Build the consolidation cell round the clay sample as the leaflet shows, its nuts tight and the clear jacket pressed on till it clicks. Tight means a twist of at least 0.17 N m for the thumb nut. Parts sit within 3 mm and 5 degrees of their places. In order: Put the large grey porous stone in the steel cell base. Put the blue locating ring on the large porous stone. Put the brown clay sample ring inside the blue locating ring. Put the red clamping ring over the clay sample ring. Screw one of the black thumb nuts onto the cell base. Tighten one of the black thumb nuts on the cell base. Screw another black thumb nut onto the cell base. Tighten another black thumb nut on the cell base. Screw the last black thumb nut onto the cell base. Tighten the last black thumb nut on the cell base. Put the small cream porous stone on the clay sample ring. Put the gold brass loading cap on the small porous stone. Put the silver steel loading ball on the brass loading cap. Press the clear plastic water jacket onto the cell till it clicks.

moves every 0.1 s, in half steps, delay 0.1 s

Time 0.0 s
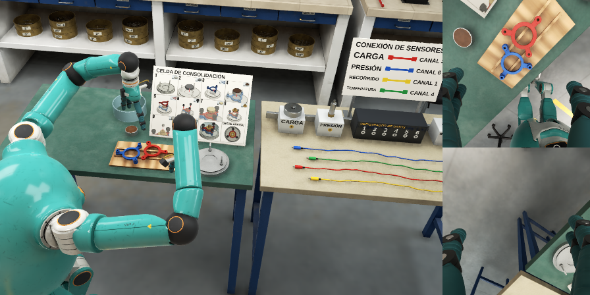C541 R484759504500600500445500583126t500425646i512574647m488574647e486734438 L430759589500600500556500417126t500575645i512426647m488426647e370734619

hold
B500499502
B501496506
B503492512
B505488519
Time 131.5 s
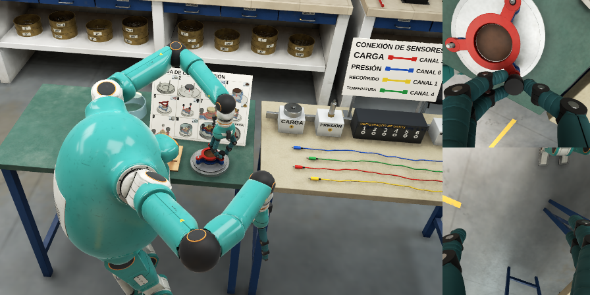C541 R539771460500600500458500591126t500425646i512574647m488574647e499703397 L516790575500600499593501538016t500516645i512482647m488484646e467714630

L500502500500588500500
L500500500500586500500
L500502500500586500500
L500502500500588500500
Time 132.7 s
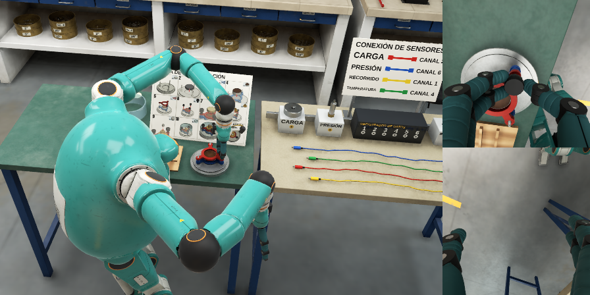C541 R538771460500600500458500591126t500425646i512574647m488574647e499703397 L515790575500600500498500400016t500517645i512482647m488484646e467719631

L503502501500588500500
L503500501500586500500
L503500501500586500500
L503500501499588498500
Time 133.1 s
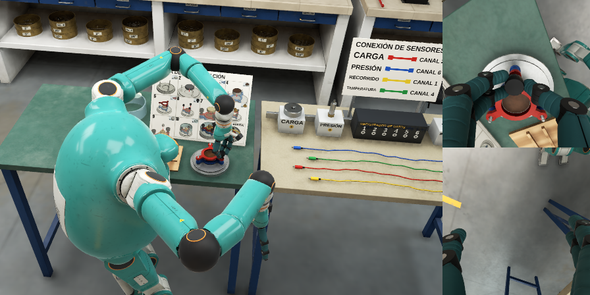C541 R538771460500600500458500591126t500425646i512574647m488574647e499703398 L514790575500600500437500422016t500517645i512483646m488484646e467720631

L503500501499588498500
L502502499500588500500
L502500499500588500500
L503500501500588500500
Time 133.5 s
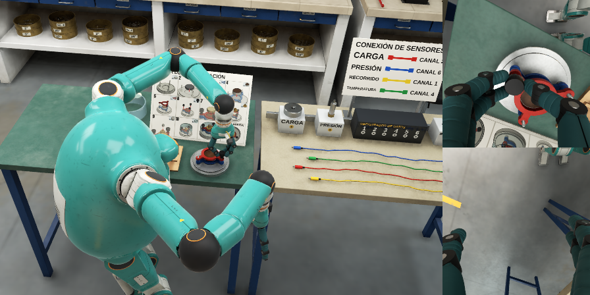C541 R538771460500600500458500591126t500425646i512574647m488574647e499703397 L514790575500600500403500477016t500517645i512483646m488484646e466721631

L503502501499586498500
L502500499499586498500
L502500499500572500500
L502500499500538500500
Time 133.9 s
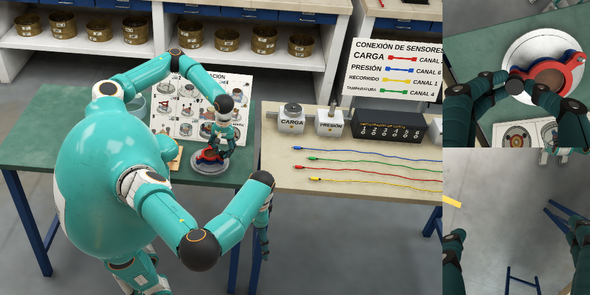C541 R538771460500600500458500591126t500425646i512574647m488574647e499703397 L514790576501600500409500541016t500517646i512483646m488484646e466722632

hold
hold
L501500497500456500500t500493498i500505498m500503499
L499500496500412500500t500498499i500502499m500501499
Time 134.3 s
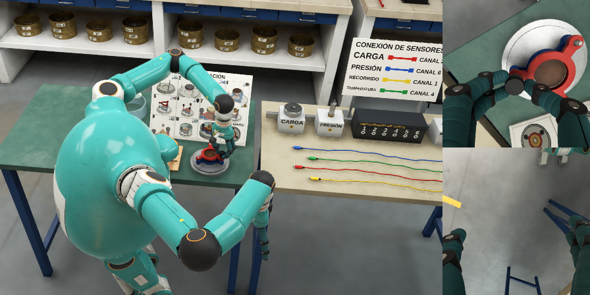C541 R538771460500600500458500591126t500425646i512574647m488574647e499703397 L515790576500600500417500556016t500517646i512483646m488484646e466722632

L499500496500396500500t500501500i500499500m500499500
L499502496500394500500t500502500i500498500m500498500e503494498
L501502497500394500500t500503500i500496500m500497500
L501500497500394500500t500504500i500495500m500496500
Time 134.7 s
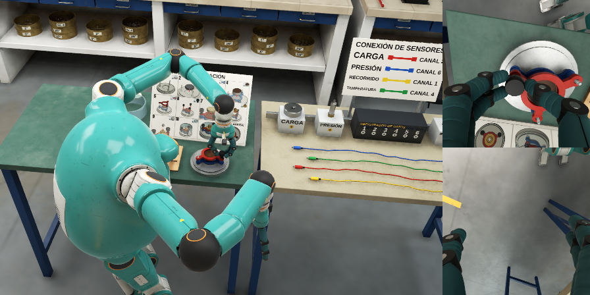C541 R539771460500600500458500591126t500425646i512574647m488574647e499703397 L514790575500600500401500488019t500519646i512482646m488482646e467722631

L502498499500396500500t500506500i500495500m500494500
L502498499500396500500i500496500
L502500499500396500500
L502500499500396500500e501492497
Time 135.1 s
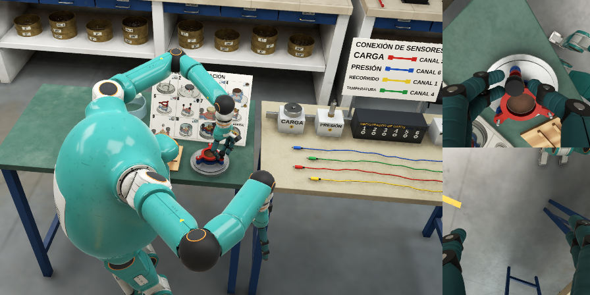C541 R539771460500600500458500591126t500425646i512574647m488574647e499703397 L515790575500600500439500421030t500524646i512477646m488477646e467722631

L503500501500394500500
L503500501500394500500
L502502499500396500500
L503500501500396500500
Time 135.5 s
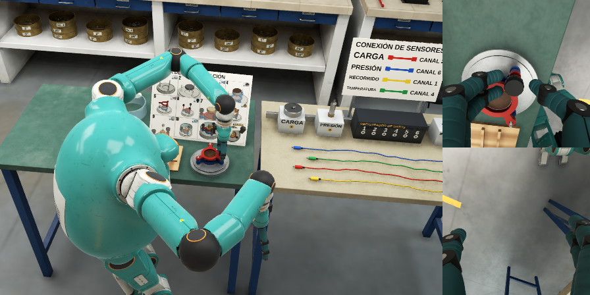C541 R538771460500600500458500591126t500425646i512574647m488574647e499703397 L515790575499600500514500401033t500525646i512476646m488476646e467721631

L503500501500396500500
L501500502500396500500e500490500
L501500502500396500500
L499500503500394500500
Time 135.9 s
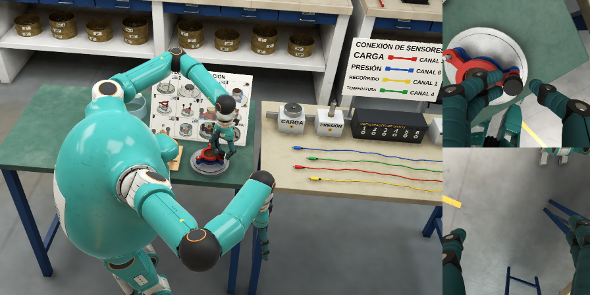C541 R539771460500600500458500591126t500425646i512574647m488574647e499703397 L516790575500600500580500439033t500525646i512476646m488476646e467720631

L501500502500394500500
L501500502500396500500
L501500502500396500500
L498500501500396500500
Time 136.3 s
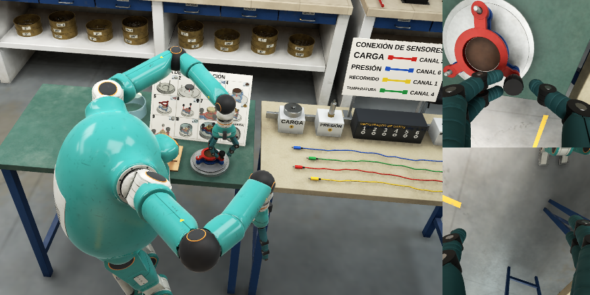C541 R539771460500600500458500591126t500425646i512574647m488574647e499703397 L516790575500600499599500514033t500525646i512476646m488476646e467719631

L497500502500396500500e499490498
L497500502500396500500
L498500501500394500500
L498500501500394500500
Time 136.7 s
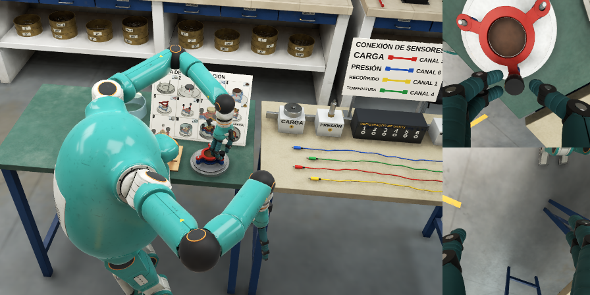C541 R539771460500600500458500591126t500425646i512574647m488574647e499703397 L516790576501600500560500580033t500525646i512476646m488476646e466718631

L498500501500396500500
L498500501498404501500
L500500500498440501500
L500500500500478500500
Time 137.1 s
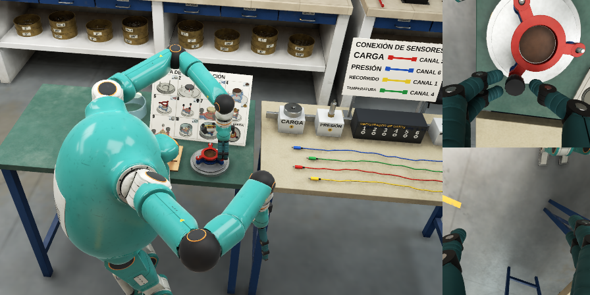C541 R539771460500600500458500591126t500425646i512574647m488574647e499703397 L515790576500600500488500599033t500525646i512476646m488476646e466718631

hold
hold
L500498500t500495499i500504500m500503500
L501496502t500494499m500504500
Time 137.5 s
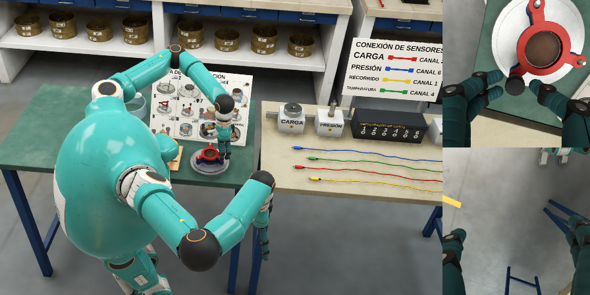C541 R539771460500600500458500591126t500425646i512574647m488574647e499703397 L515790576500600500478500598033t500525646i512476646m488476646e466718631

Li500505500
Lt500496500i500505500m500504500
Lt500496500i500505500m500504500
Li500505500
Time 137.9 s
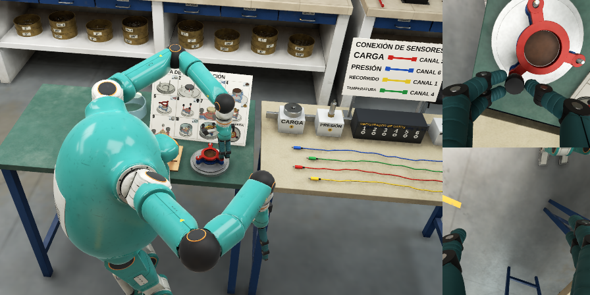C541 R539771460500600500458500591126t500425646i512574647m488574647e499703397 L515790576500600500478500598022t500519645i512481646m488480646e466717631

Lt500501500i500499500m500504500
Li500499500m500504501
hold
Lt500499500i500501500m500499500
L500502500500506500500t500496499i500504499m500502499
L500502500500536500500
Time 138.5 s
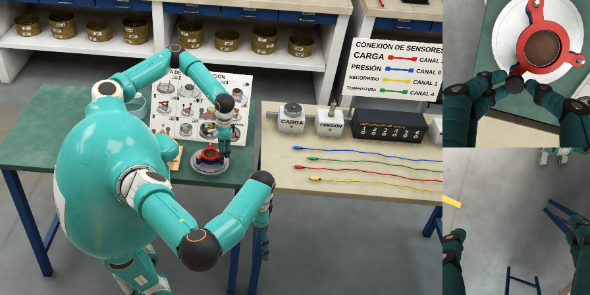C541 R539771460500600500458500591126t500425646i512574647m488574647e499703397 L515790576500600500478500598020t500520645i512481647m488484647e466717631

L500502500500568500500m500502499
L502502499500584500500t500497499i500504499m500502499
L502502499500588500500t500496499
L500502500500588500500m500502499
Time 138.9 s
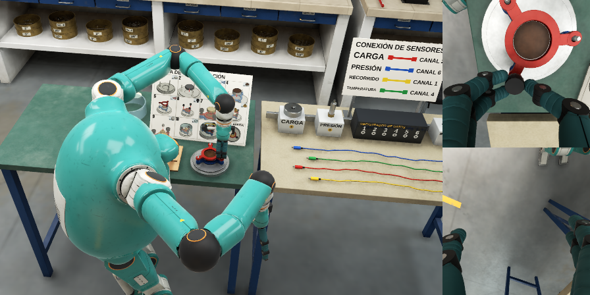C541 R539771460500600500458500591126t500425646i512574647m488574647e499703397 L516790576500600500521500598018t500518645i512482647m488484646e466718631

L500502500500586500500i500505498m500503499
L502502499500586500500t500495498i500506498
L502502499500588500500m500504499
L500500500502588499500t500494498i500507498
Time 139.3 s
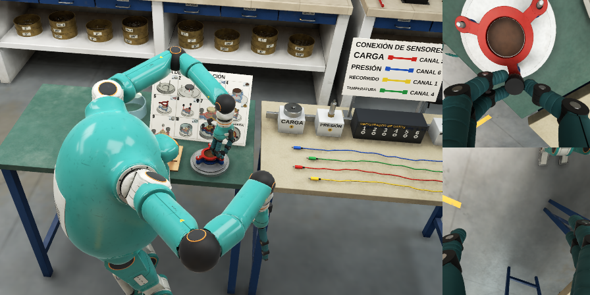C541 R539771460500600500458500591126t500425646i512574647m488574647e499703397 L516790575500600499576501565017t500517645i512482646m488484646e467720631

L500500500502588499500
L502502499500588500500
L503502501500586500500
L501502502500586500500
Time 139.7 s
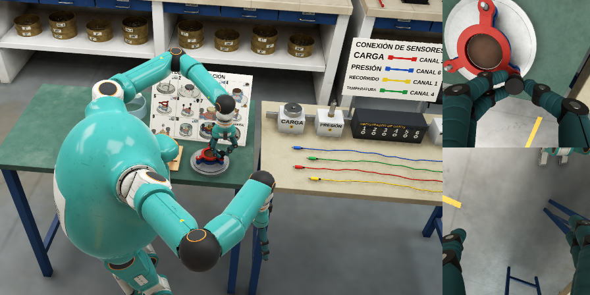C541 R538771460500600500458500591126t500425646i512574647m488574647e499703397 L516790575500600500600500504016t500517645i512482646m488484646e467721631

L500502500500588500500
L503502501500588500500
L503502501500588500500
L501500502499586498500
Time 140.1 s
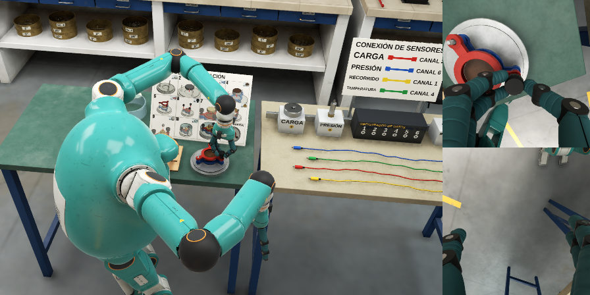C541 R538771460500600500458500591126t500425646i512574647m488574647e499703397 L515790575499600500582501442016t500517645i512482646m488484646e467722631

L501500502499586498500
L503502501501588497500
L503502501502588499500
L503500501500588500500
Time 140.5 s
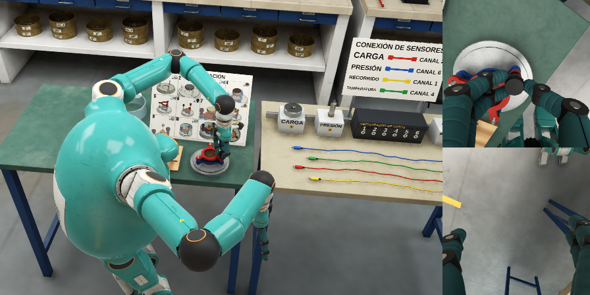C541 R538771460500600500458500591126t500425646i512574647m488574647e499703398 L515790575500600500529500404016t500517645i512482646m488484646e467723631

L503500501498588501500
L503500501499586498500
L502500499499586498500
L502502499500588500500
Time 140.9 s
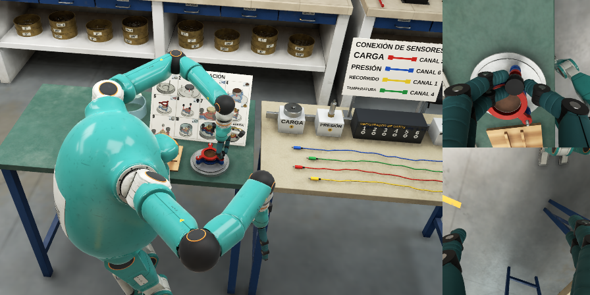C541 R538771460500600500458500591126t500425646i512574647m488574647e499703398 L514790575500600500464500407016t500517645i512483646m488485646e467724631

L503500501500588500500
L502500499499588498500
L502500499499588498500
L502500499500588500500
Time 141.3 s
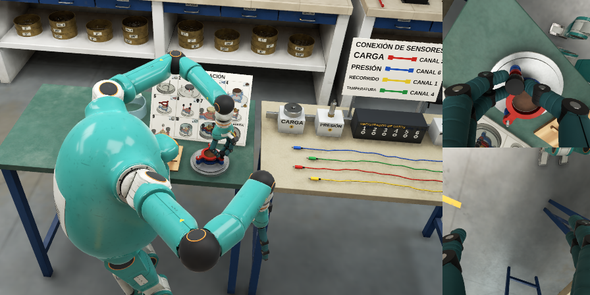C541 R538771460500600500458500591126t500425646i512574647m488574647e499703397 L514790575500600501415500448016t500517645i512483646m488485646e466724632

L502502499500588500500
L502502499498586501500
L502500499498586501500
L502500499500588500500
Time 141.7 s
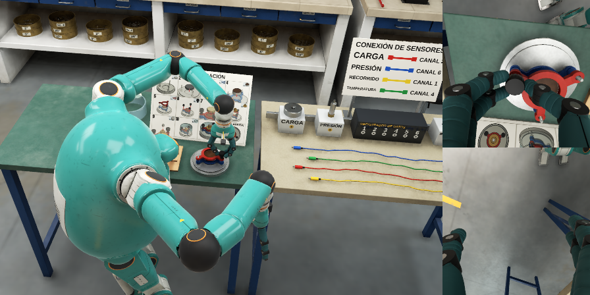C541 R538771460500600500458500591126t500425646i512574647m488574647e499703397 L514790576500600500401500511016t500517645i512483646m488485646e466725632

L502500499500572500500
L500500500500536500500
L499500498500510500500
hold
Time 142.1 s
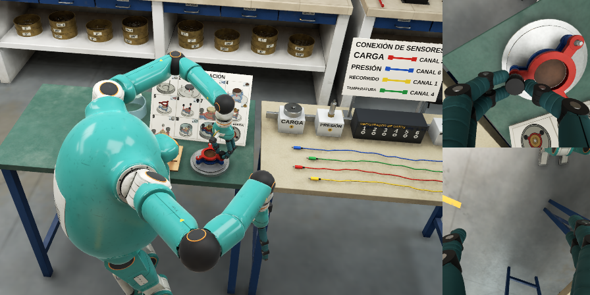C541 R539771460500600500458500591126t500425646i512574647m488574647e499703397 L515790576500600500417500556016t500517645i512483646m488485646e466725632

hold
L499500498500456500500t500496499i500503499m500502500
L499500496500412500500t500499500i500501500m500501500
L499500496500396500500t500501500i500499500m500499500
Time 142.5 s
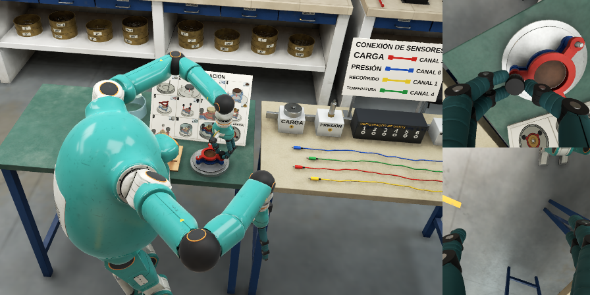C541 R539771460500600500458500591126t500425646i512574647m488574647e499703397 L515790576500600500411500546017t500517645i512483646m488485646e466725632

L501502497499396498500t500503500i500497500m500497500
L501502497500396500500t500504500i500495500m500496500
L502500499500394500500t500506500i500494500m500493500e502494499
L502500499500394500500
